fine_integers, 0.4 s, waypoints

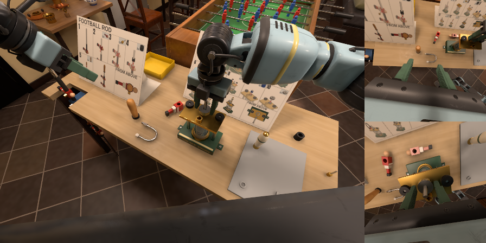R 509 -114 183, 0 0 -100, -61 -80 0, 44. L 543 207 324, 35 -36 -87, -71 -71 0, 60. Base. Camera 175 -7 580, 58 -6 -81, -10 -100 0
50885,-11443,18320,29732,-10040,15,4411,54320,20736,32438,26367,-10953,7054,5953,0,0,0

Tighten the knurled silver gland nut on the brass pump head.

50767,-11525,18126,31270,2647,28,4411,54323,20733,32434,26366,-10954,7054,5953,6,15,-2
